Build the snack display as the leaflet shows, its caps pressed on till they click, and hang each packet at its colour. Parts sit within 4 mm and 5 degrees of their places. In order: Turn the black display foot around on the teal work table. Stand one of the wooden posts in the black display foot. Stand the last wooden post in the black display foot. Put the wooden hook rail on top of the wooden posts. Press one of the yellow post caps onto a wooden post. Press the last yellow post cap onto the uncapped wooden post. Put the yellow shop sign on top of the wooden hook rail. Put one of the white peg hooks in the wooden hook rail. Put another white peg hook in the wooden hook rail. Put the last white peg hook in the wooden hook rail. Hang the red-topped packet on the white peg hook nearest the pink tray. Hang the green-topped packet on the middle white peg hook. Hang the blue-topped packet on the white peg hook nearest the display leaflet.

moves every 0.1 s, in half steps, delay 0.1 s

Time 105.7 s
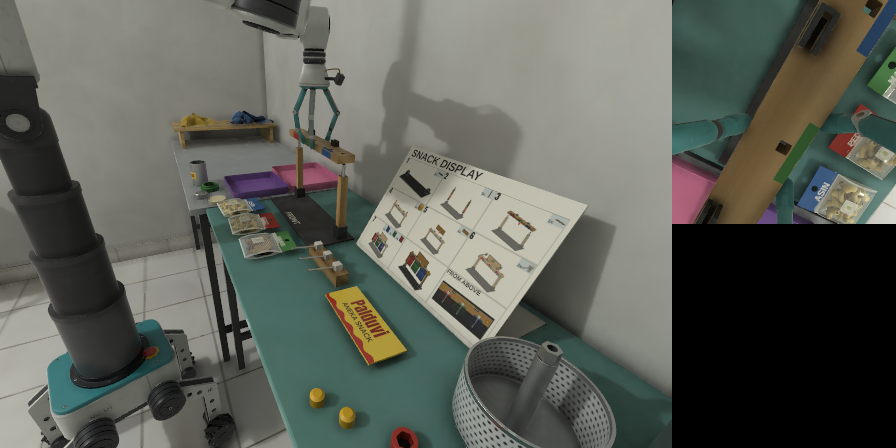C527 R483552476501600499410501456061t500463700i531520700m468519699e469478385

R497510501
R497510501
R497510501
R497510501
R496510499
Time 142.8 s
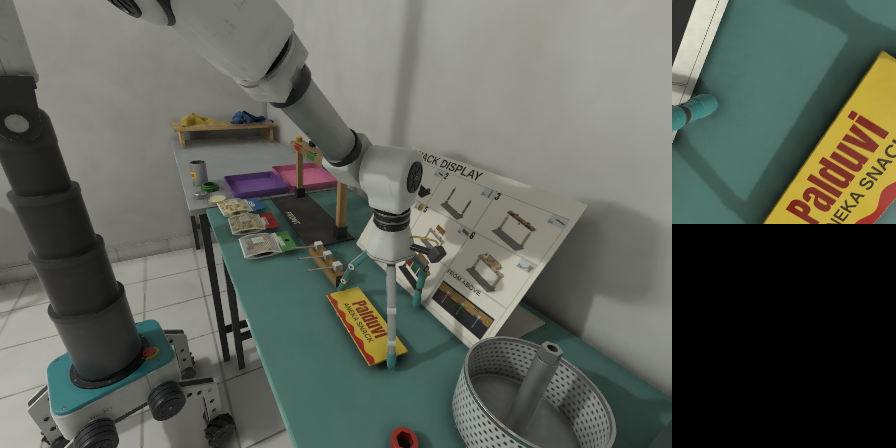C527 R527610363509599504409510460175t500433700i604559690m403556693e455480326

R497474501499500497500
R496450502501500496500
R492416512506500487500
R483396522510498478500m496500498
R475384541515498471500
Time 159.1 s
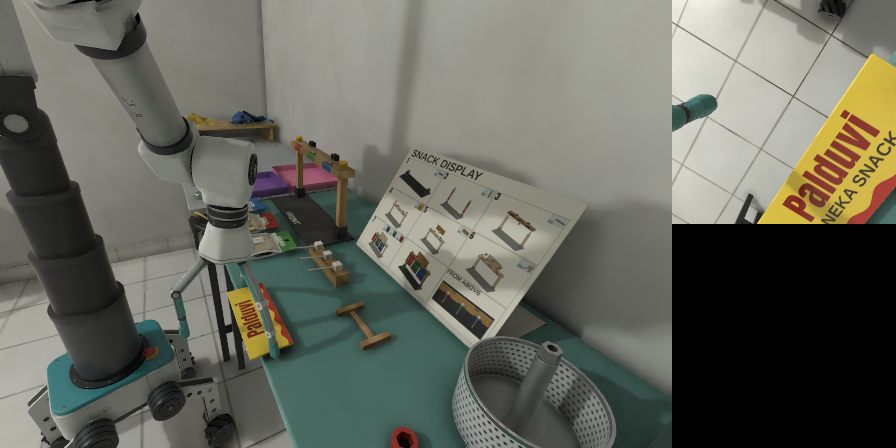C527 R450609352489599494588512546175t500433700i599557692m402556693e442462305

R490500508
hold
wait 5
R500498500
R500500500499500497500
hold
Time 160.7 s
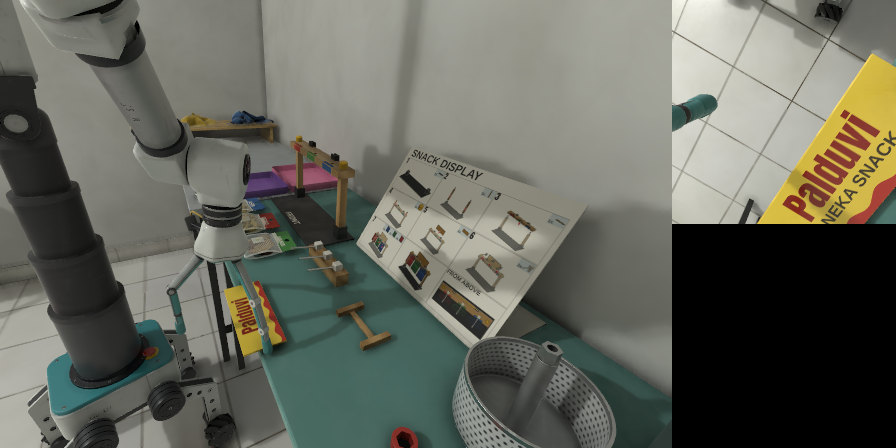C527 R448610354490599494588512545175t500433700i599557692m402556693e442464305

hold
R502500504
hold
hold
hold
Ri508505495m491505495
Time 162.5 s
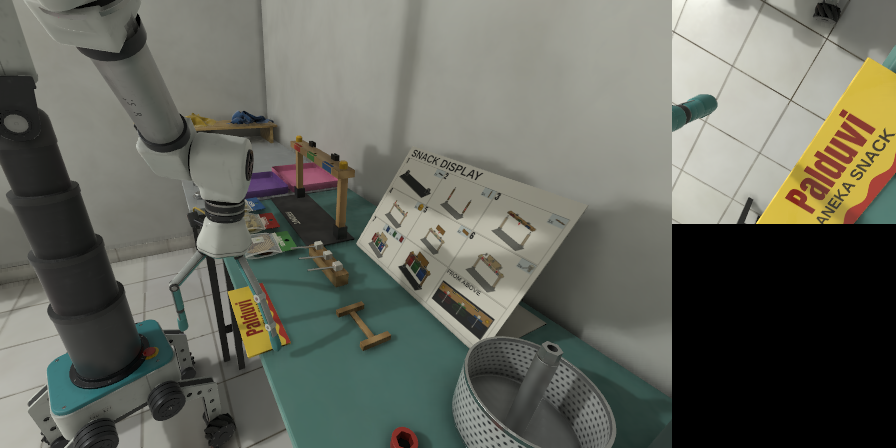C527 R449607355490599494588512545175t500433700i609563685m391563685e442463305

R496456499
R497476501
hold
hold
hold
R494502498501492496500t500505500i469482514m531482514
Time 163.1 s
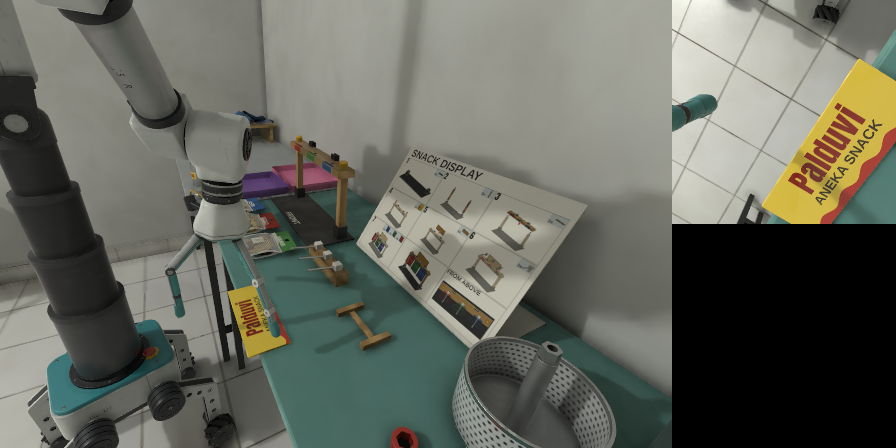C527 R449600355490599494588512545175t500433700i609563685m391563685e440457303

R491506496504482491500t500511500i465479514m536480514
R486508495507470486500t500512500i470482511m530483511
R488508497508464481500t500512500i485491503m515492503
R488508497507460478500t500512500i488493501m511493501
R487508498506458477500t500512500i489494500m510494500
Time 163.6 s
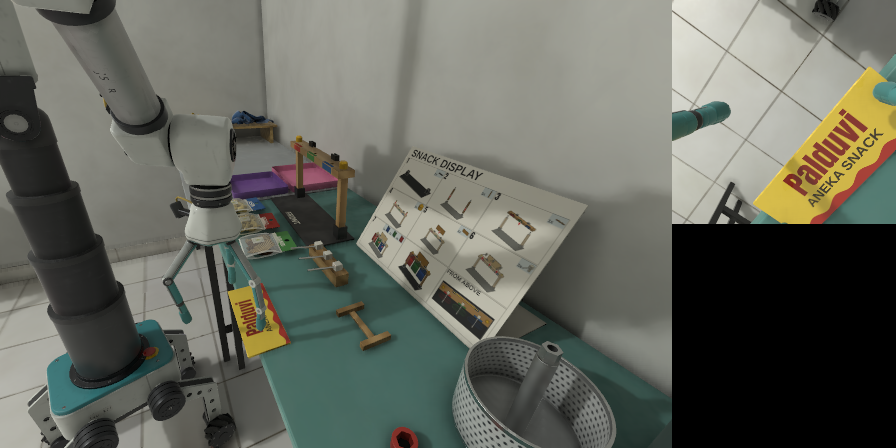C527 R449602354498600496581504558136t500446700i573542699m427543700e440456303

R487506498506458477500t500512500i490494500m509494500
R487506498505458479500t500512500i490494500m509495500
R487504498503458478500t500512500i489494500m510494500
R488504497501458477500t500512500i490494500m510495500
R489504498500458476500t500512500i490494500m510495500
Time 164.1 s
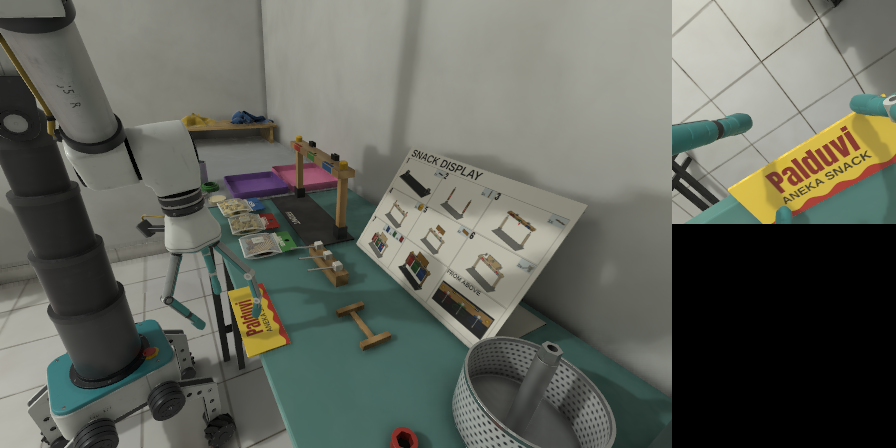C527 R448604354514599501559490580097t500466700i556532700m443533700e439456302

R489506498498458474500t500512500i489494500m510494500
R491506499498458474500t500510500i489494500m510494500
R491504499496460473500t500505500i489494500m510494500
R490504500494460474500t500503500i490494500m510494500
R490504500492460473500i490494500m510494500
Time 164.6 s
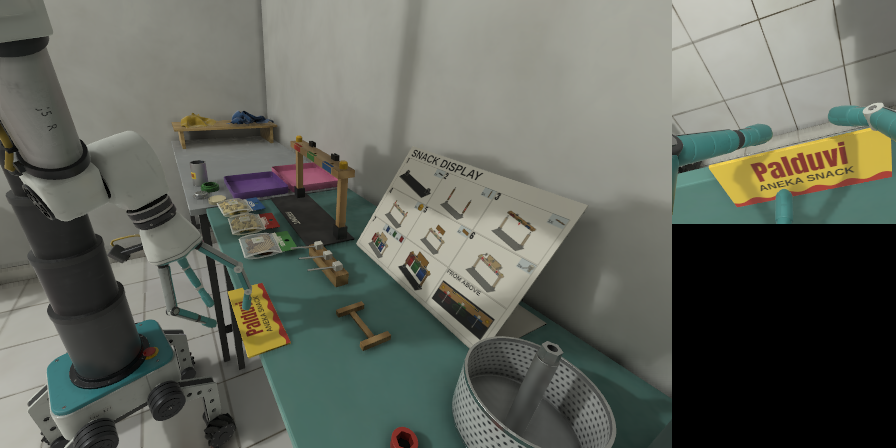C527 R447605353530595506532484593064t500482700i541524699m457525700e439460302

R491506499492462473500i490494500m510494500
R491506499489462473500i489494500m511494500
R492506497487462472500i489494500m511494500
R491506499487462472500i489494500m511494500
R491506499486464471500i491495500m511493500
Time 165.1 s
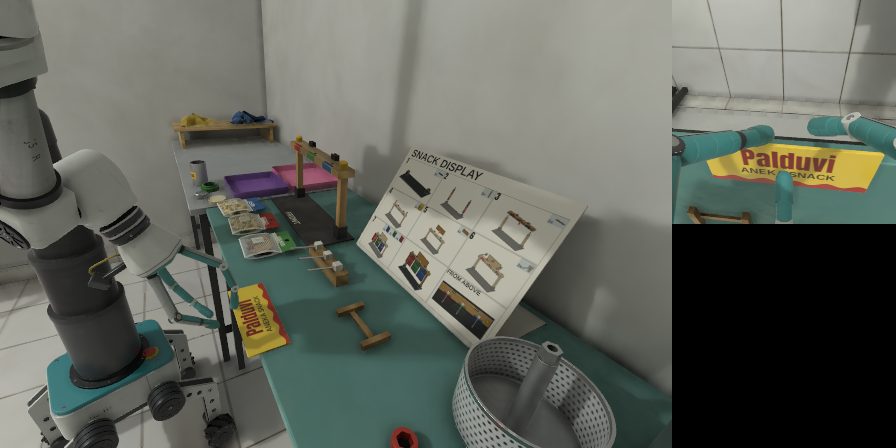C527 R446606353545588512500487599038t500484700i525514700m472516700e440468304

R491506499484466470500i496497500m505497500
R491506499484466470500i497498500m505497500
R491506499482466469500
R491508499481468470500
R491508499480470469500
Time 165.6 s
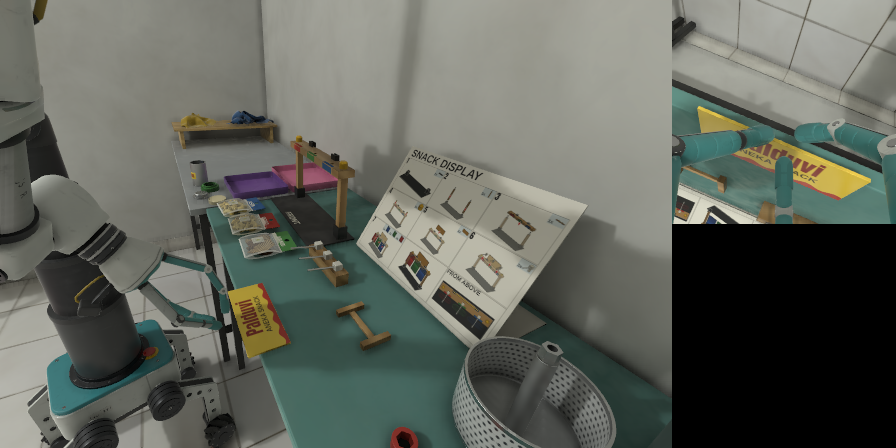C527 R446607353561577517470503595020t500484700i514508700m485509700e439478305

R492508497478470468500e497556519
R493506500478470468500
R494506501476472467500
R493508500476474467500
R492508497474476468500
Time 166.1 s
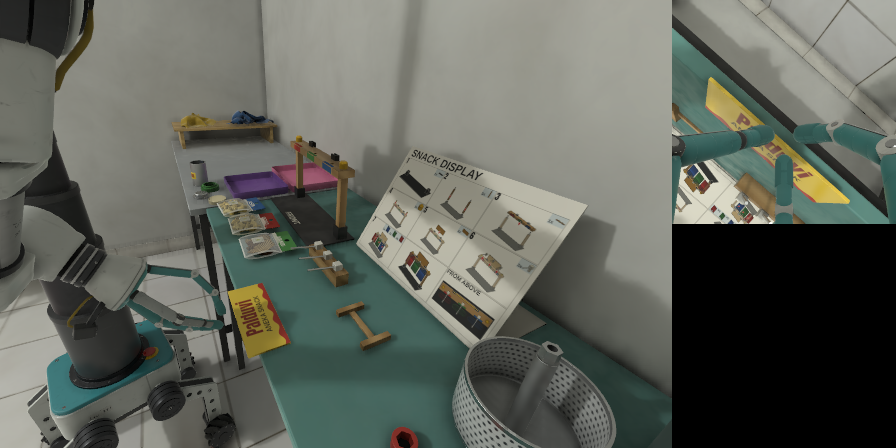C527 R446608353573565521452526584019t500484700i514508700m486508700e438490309

R492508497474476468500
R494508498474478468500
R493508500472478467500
R494508498472480467500
R494508498472482467500
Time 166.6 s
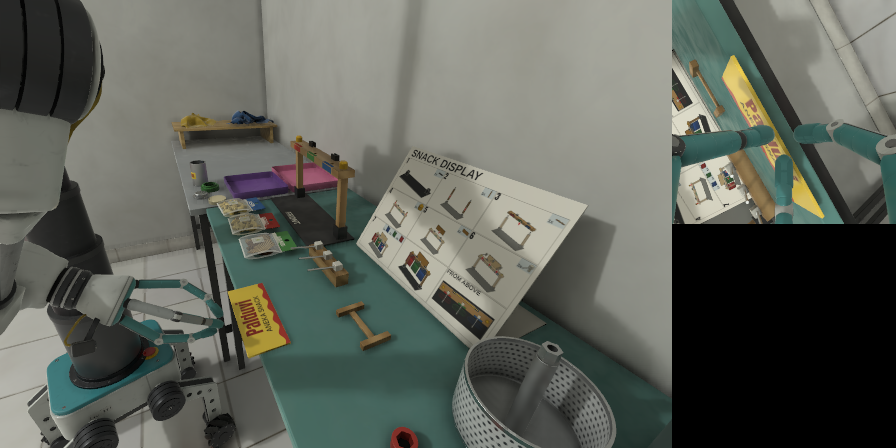C527 R445609352583550524448553567019t500484700i514508700m486508700e434502313

R496508499470484465500
R494508501470484465500
R494508501469486467500e465548513
R494510501469486467500e458544505
R496510499468488466500e449540497
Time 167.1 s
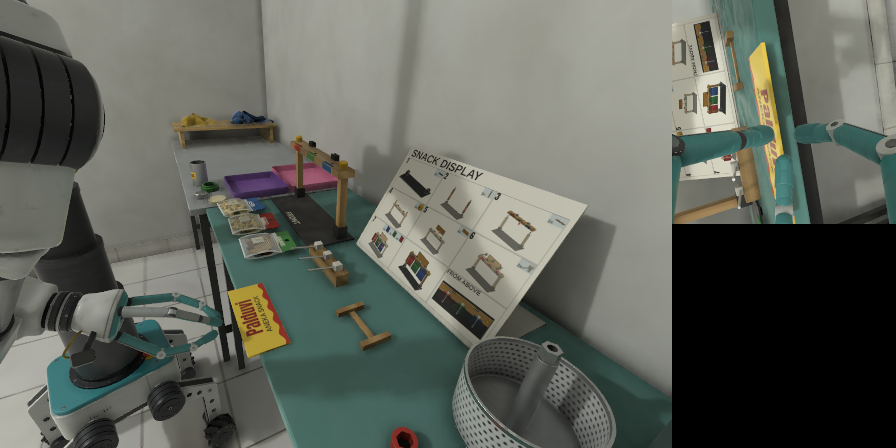C527 R445610352590535527456576548019t500484700i514508700m486508700e428513317

R496510499468490466500e443540495
R497508498468492466500e441538494
R497510498468492466500e439538497
R496510499468494466500e440538500
R497512501469494467500e442538507
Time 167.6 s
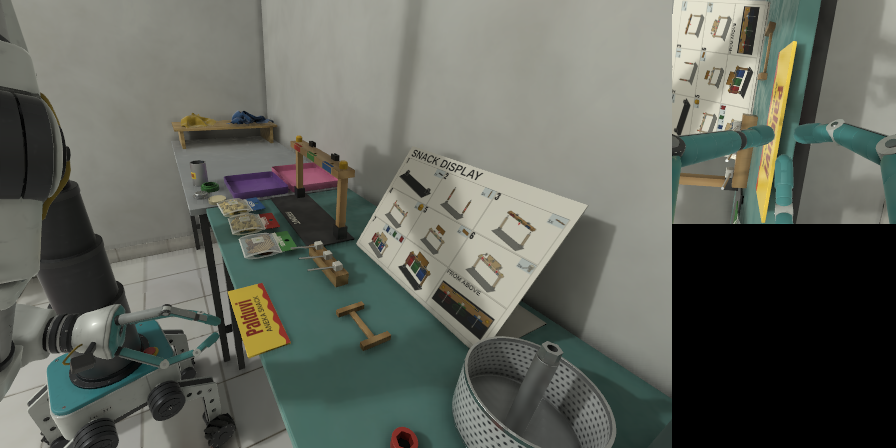C527 R444612352595516528477595522019t500484700i514508700m486508700e416522316

R500510500471496471500e448534509
R506510502476498474500e454528510
R518508505481500482500e468518505
R528504509488500489500
R524500507
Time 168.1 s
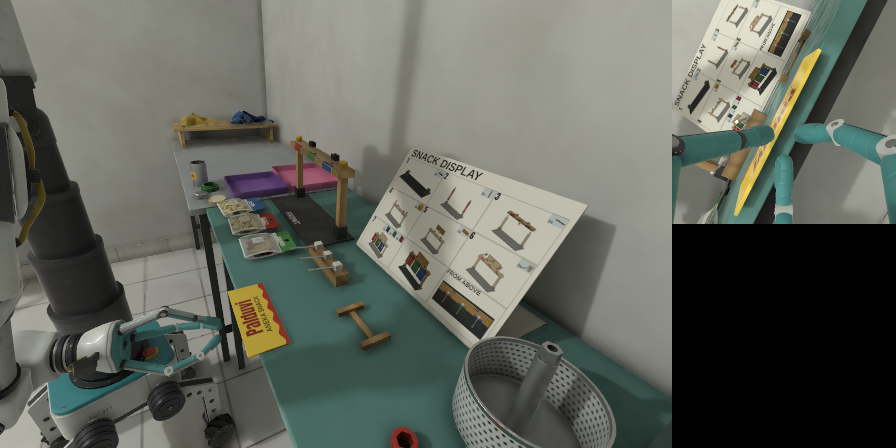C527 R445613352596502529498600502019t500484700i514508700m486508700e405529318

hold
hold
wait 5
R501498503
hold
hold
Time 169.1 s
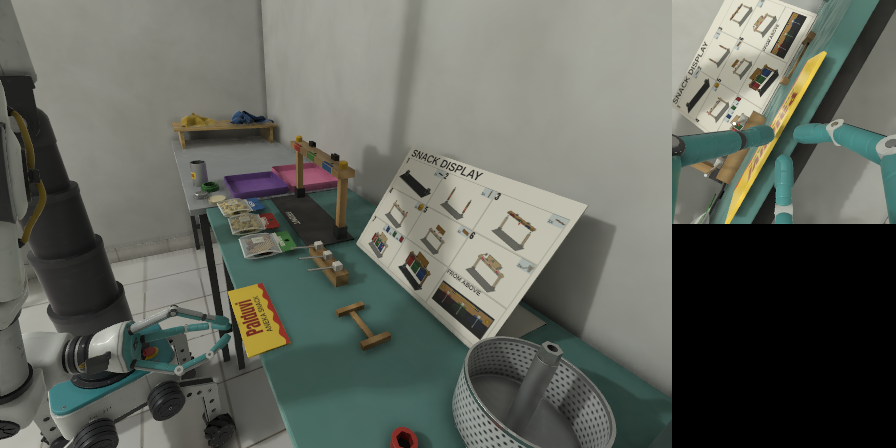C527 R449614353596501529499600500019t500484700i514508700m486508700e406529318

hold
R510498507
R522498510
R531498511
R534498511
R529498510
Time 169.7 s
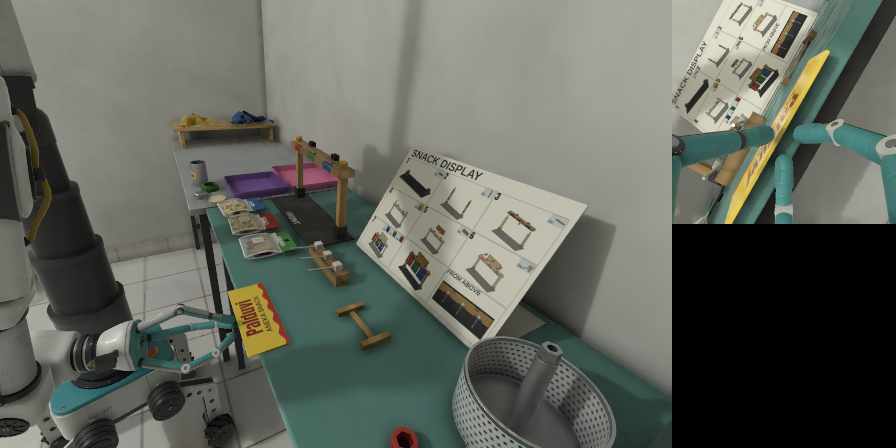C527 R452614354596501529500600500019t500484700i514508700m486508700e407529318

R523496508
hold
R505498503
hold
hold
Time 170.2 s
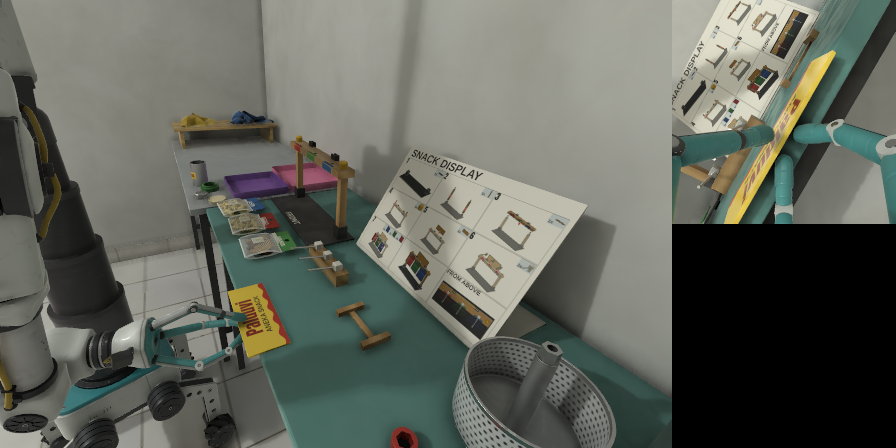C527 R456614355596501529500600500019t500484700i514508700m486508700e409528319

Rt500505500i495498500m505497500
hold
Rt500505500i495497500m505497500
Rt500501500i496497500m505497500
Ri496497500m505497500
Ri495497500m505497500
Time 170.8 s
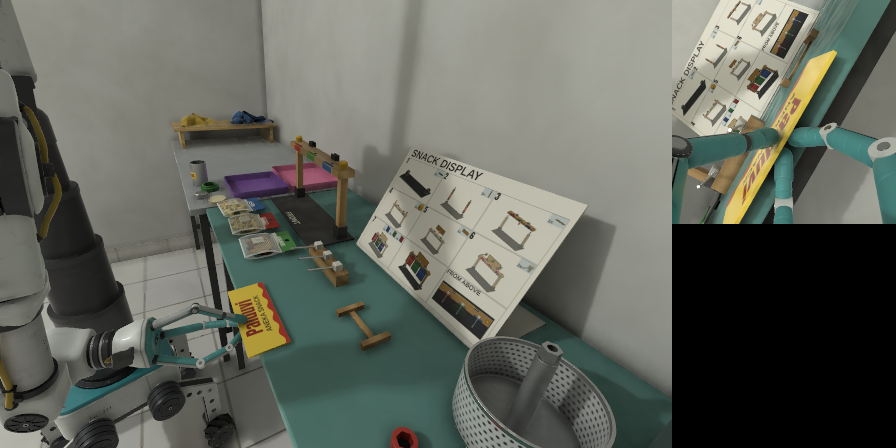C527 R456614355596501529500600500007t500489700i508505700m492505700e409528319

Ri495497500m504498500
Rt500508497i492496496m509495496
Rt500520492i478488488m523487487
Rt500530486i466481478m535480477
Rt500531486i464479477m537479476
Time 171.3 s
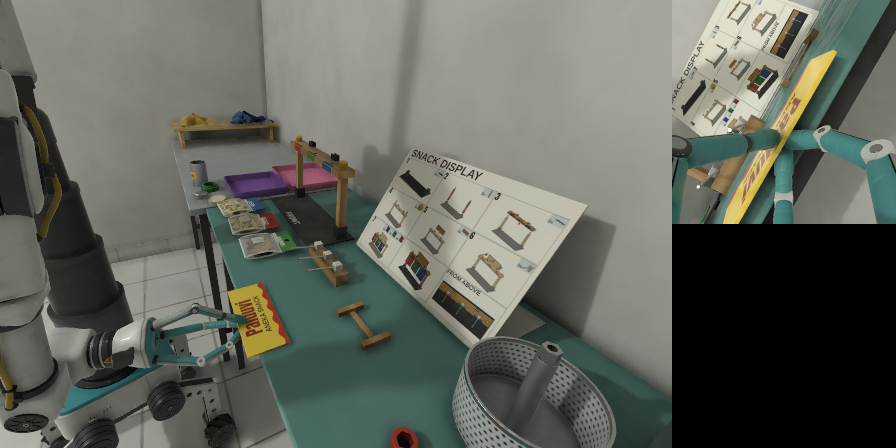C527 R456614355596501529499600500000t500490699i504502699m496502700e409528319

hold
Rt500529487
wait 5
R499492502
R499486502
R499478502
R500474500
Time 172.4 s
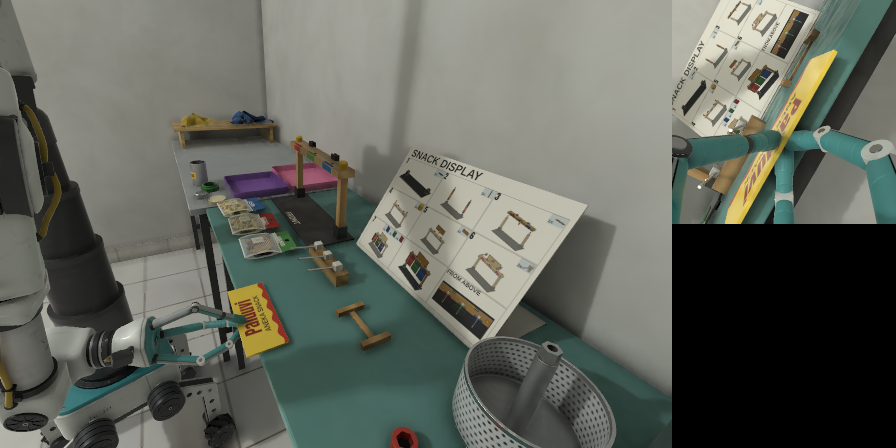C527 R456613355596501529499600500000t500492698i504502698m497502699e410527318

R500478500
hold
hold
hold
R499498502501500498500
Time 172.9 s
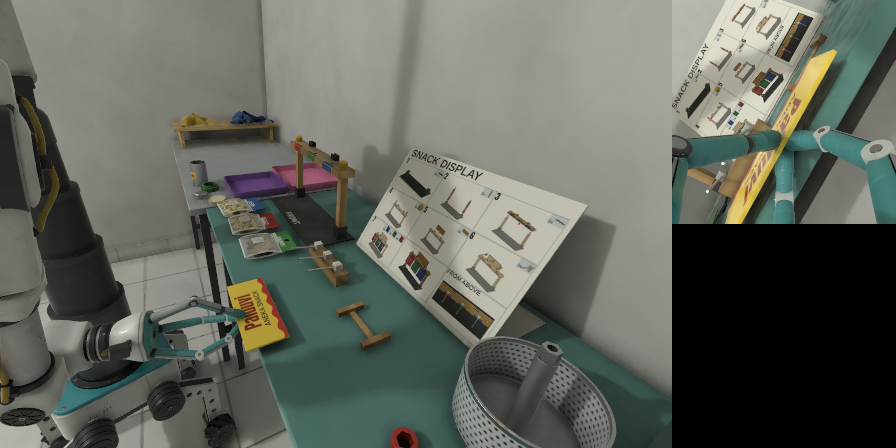C527 R456610355596501529499600500000t500492698i504502698m497502699e411525316

hold
hold
hold
R499474502
R499450502502500501500
R499428504509498508500
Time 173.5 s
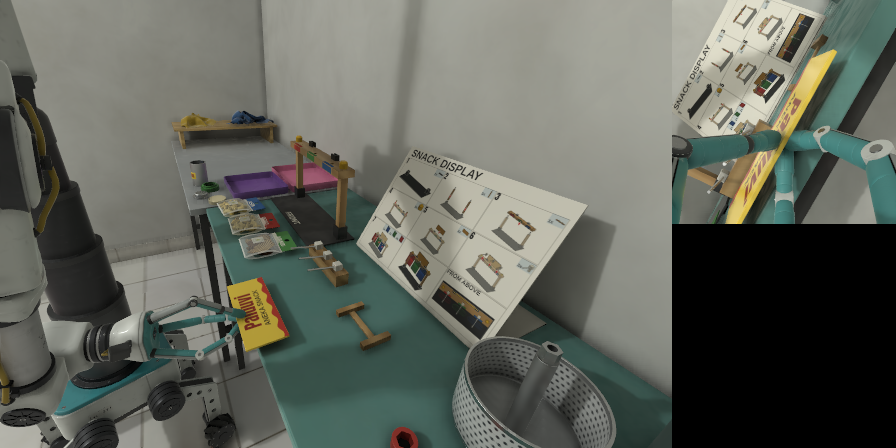C527 R456609355596500529500600500000t500492698i504502698m497502699e411525316

R502420508519496518500
R503420514528494523500
R505426521534494528500
R506432526536494529500
R508436532538496530500
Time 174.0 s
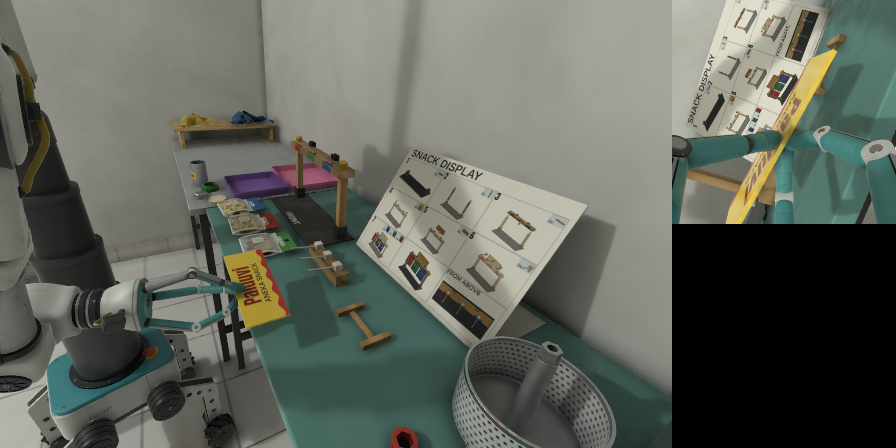C527 R457595357595507531489599511000t500492698i504502698m497502699e421509308

R508438534536496532500
R510442538536498532500
R511444541535498534500
R511446544534500532500
R512446547534502532500
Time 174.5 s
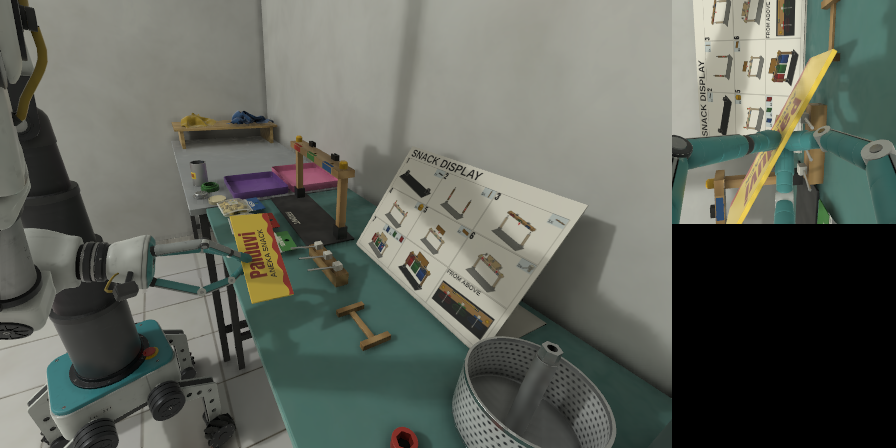C527 R459582365590522537463585539000t500492698i504502698m497502699e430493304

R514448548534502532500
R514450551534502535500
R514452551534504535500
R514452551533506537500
R513452552531506536500
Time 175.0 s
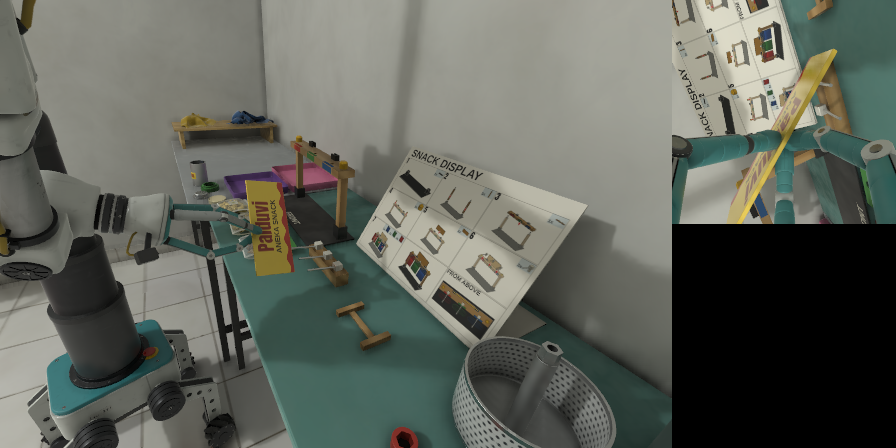C527 R462573375584535542446560558000t500492698i504502698m497502699e437477303

R515454553529508536500
R513454555529508536500
R515454556529510536500
R515456556529510536500
R517458557527512538500
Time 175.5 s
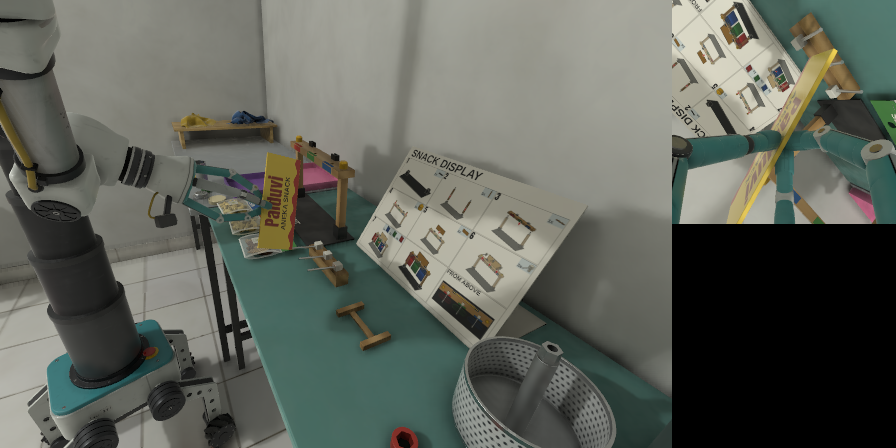C527 R464564387575547546437529572000t500492698i504502698m497502699e440463304

R516458559526514540500
R516458559526516540500
R515458561525516538500
R516460562522518539500
R516460562520518538500
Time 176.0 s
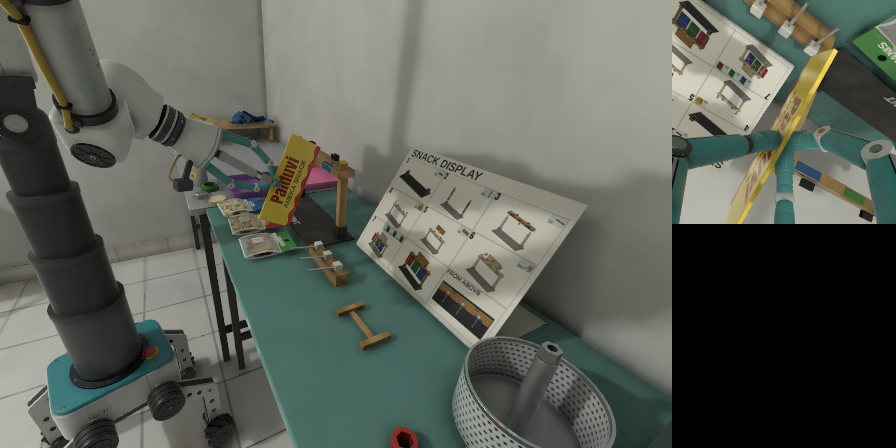C527 R468556399565558549443496582000t500492698i504502698m497502699e442451305

R518460563519520540500e494474498
R517460564519522540500
R517462564517522538500
R515464563516522537500e506500506
R513470552513520531500e515488517
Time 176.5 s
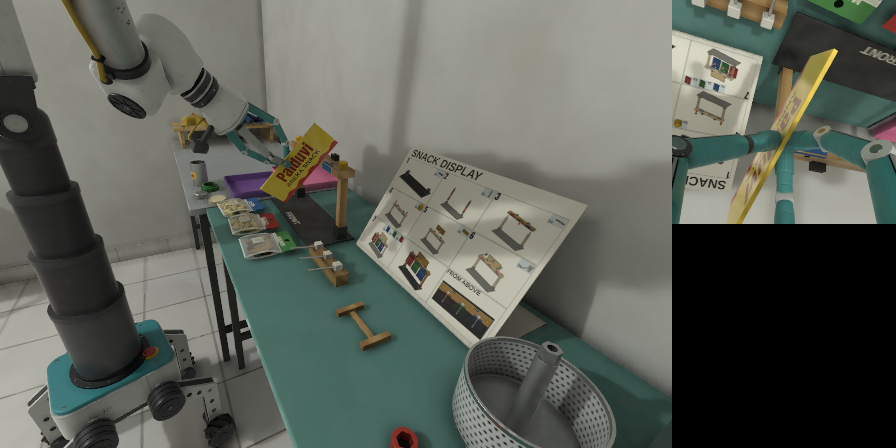C527 R471549413554568549461469587000t500492698i504502698m497502699e441448305

R509478540509516523500e525470531
R505484532506512516500e529458536
R503486531504510515500e527458538
R505484532504510515500e522466532
R510480543505516521500e525470534
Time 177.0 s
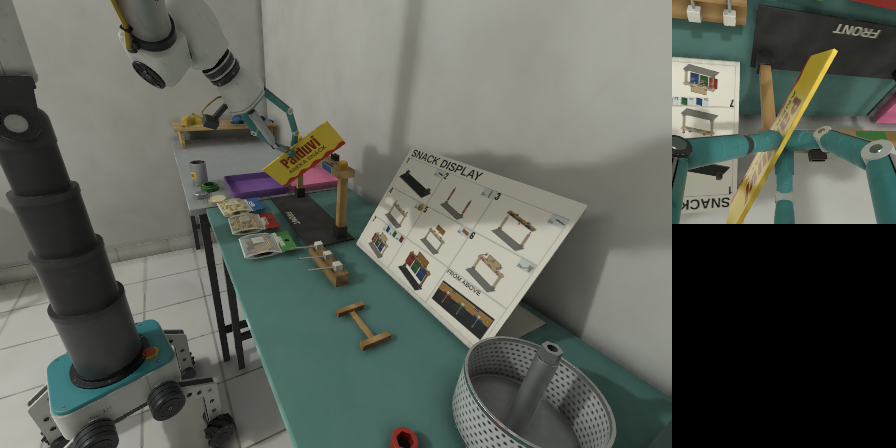C527 R474545421547574548478457588000t500492698i504502698m497502699e446444310

R513476555508522527500e528476541
R518472566508526534500e534460557
R518470573507528536500
R519470576505530535500
R517472574505532535500
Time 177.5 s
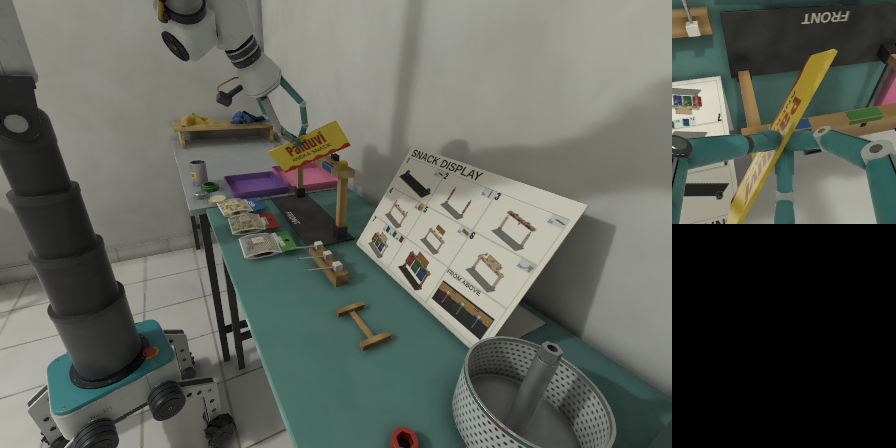C527 R477541432538581544502451587000t500492698i504502698m497502699e453436322

R517474574503532536500
R517474574503534536500
R519476576499534533500
R520478574499534533500
R520478574498536532500e498438617
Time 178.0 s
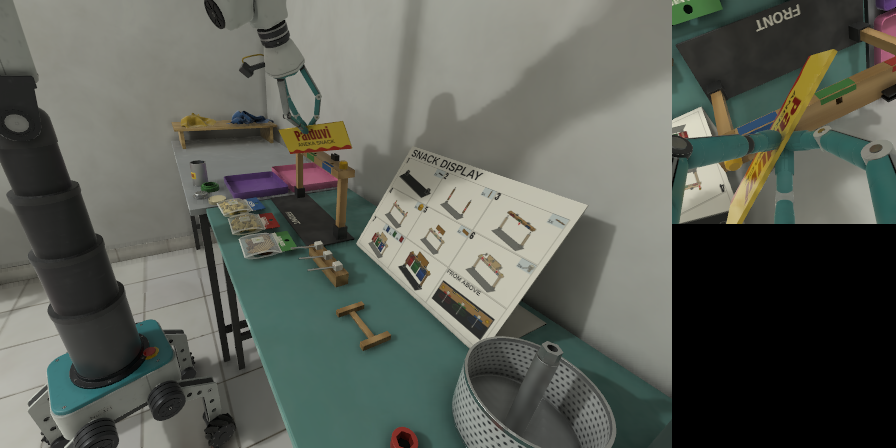C527 R480537447525589538536455582000t500492698i504502698m497502699e459418346

R520478574496536531500e503468599
R517480574493538532500e513502581
R517484574491538530500e523530566
R516486573490538529500e523536569
R516486573490538529500
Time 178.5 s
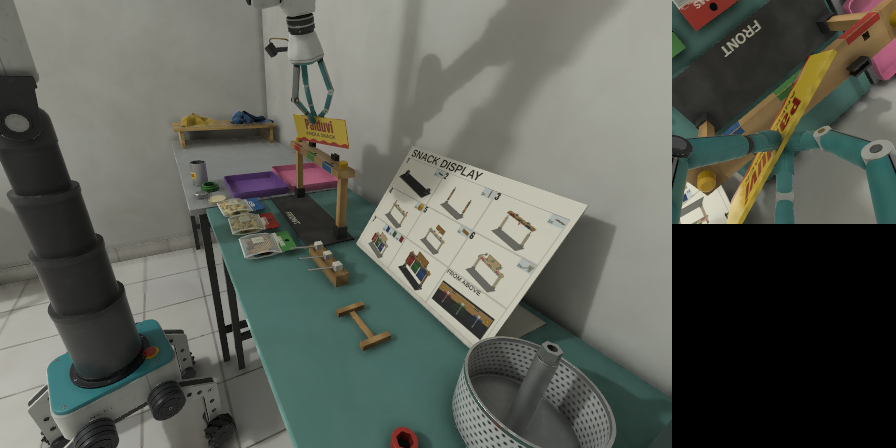C527 R485534463513595529566470569000t500492698i504502698m497502699e460412368

R515486571489536527500
R513488569488536525500
R512492564488532521500
R510496560490526518500e511548566
R505512542495518511500e515554542
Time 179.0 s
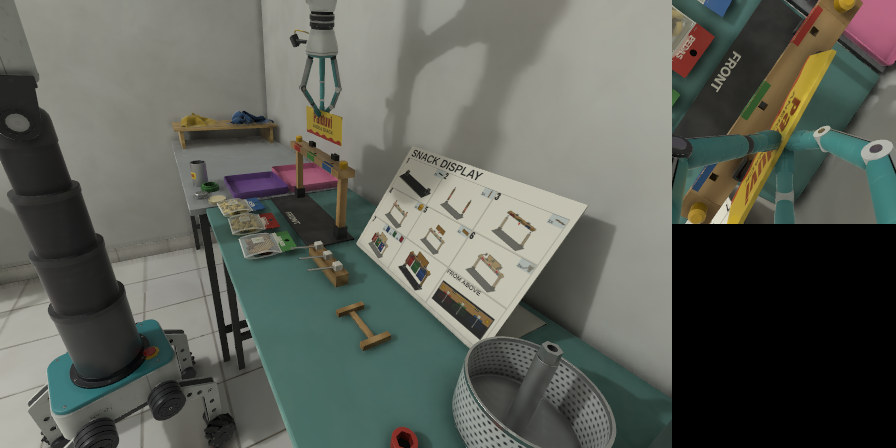C527 R488532476501598520585489551000t500492698i504502698m497502699e463417386

R503526521497510505500e517552521
R500526507
R499514502
hold
hold
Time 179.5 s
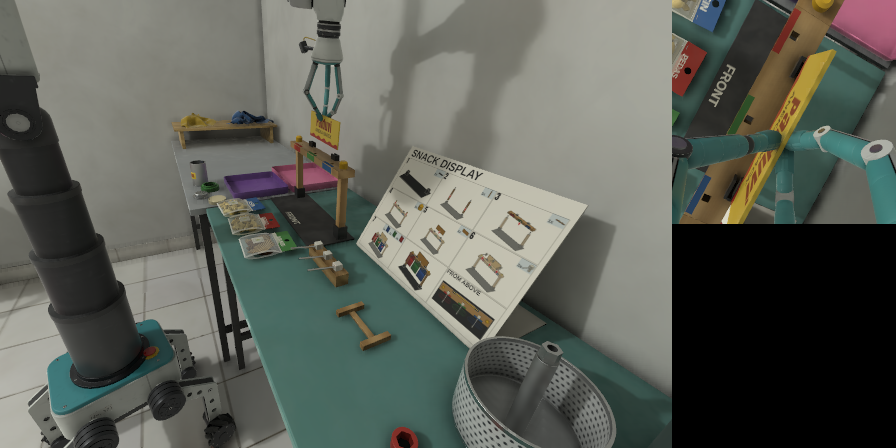C527 R490536483496599516590497543000t500492698i504502698m497502699e465425392

R496498499500500500500
hold
R496498499500502500500
R491498499502504497500
R489500498503506495500
R491502496503504495500
hold
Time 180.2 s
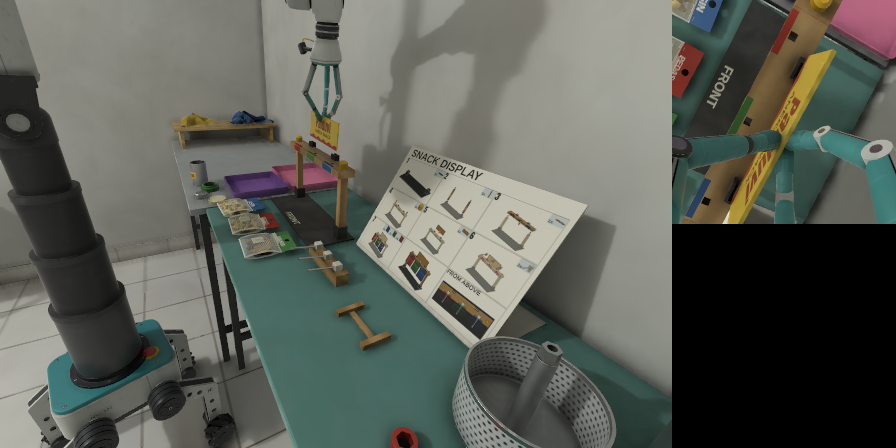C527 R489537483498598517591495541000t500492698i504502698m497502699e465424391

hold
R497500501
hold
hold
hold
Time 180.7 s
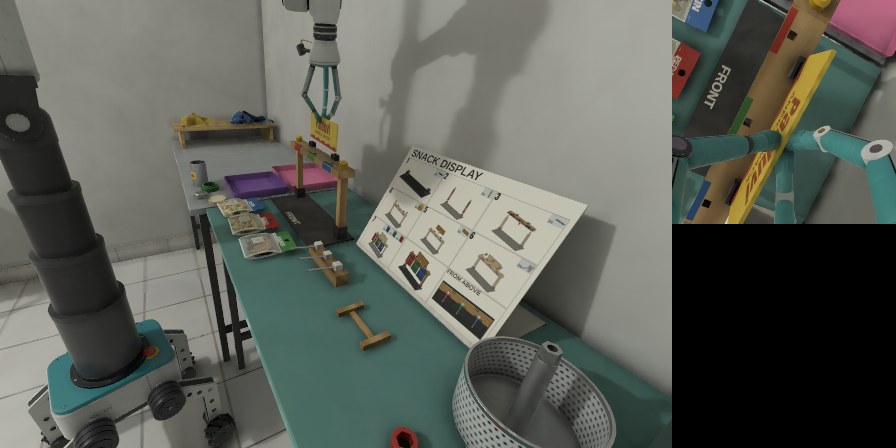C527 R489537482499598518591494540000t500492698i504502698m497502699e465424390

hold
hold
R494496498
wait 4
R496500499
R496502499
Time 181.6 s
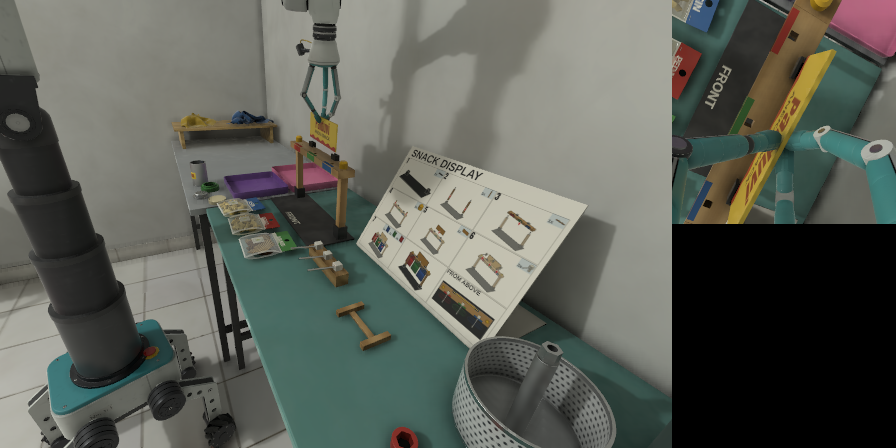C527 R489537482499598518591494540000t500492698i504502698m497502699e465424390

R496504499
R497504501
R497504501
R497504501
R496502499
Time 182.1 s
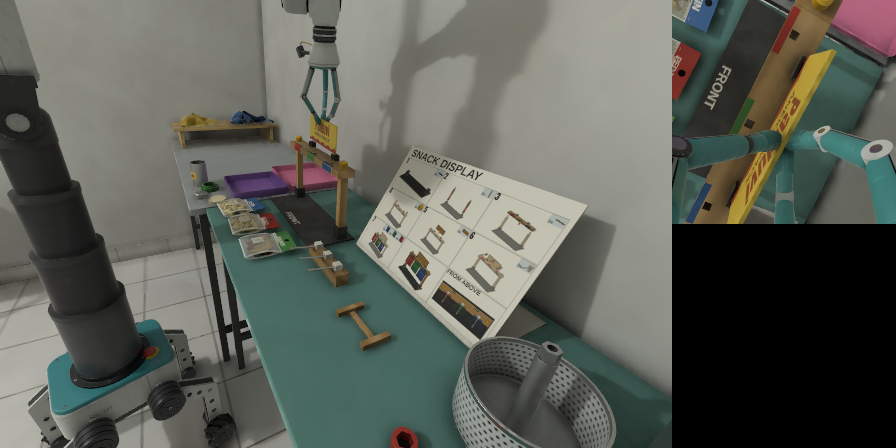C527 R488539482499598518591494540000t500492698i504502698m497502699e465424391

R496500499
hold
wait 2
R499496502
hold
R499498502502500501500
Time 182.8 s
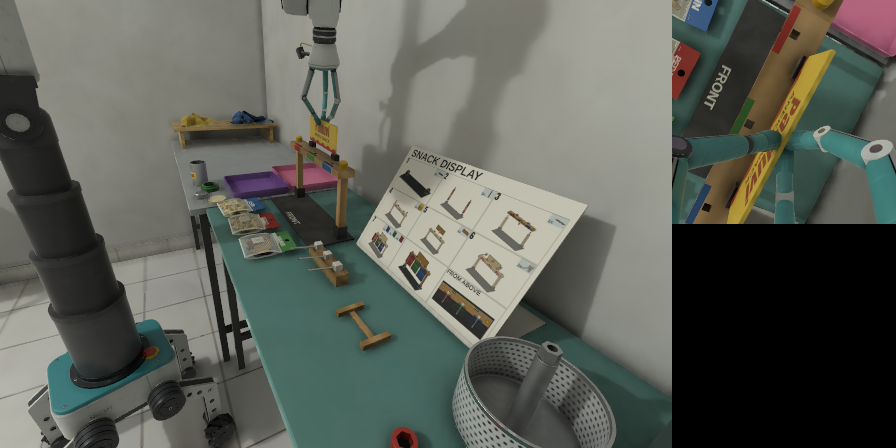C527 R489539482499598518591494540000t500492698i504502698m497502699e465425391

R498500499
R498502496504500501500
R498502496504500501500
hold
hold
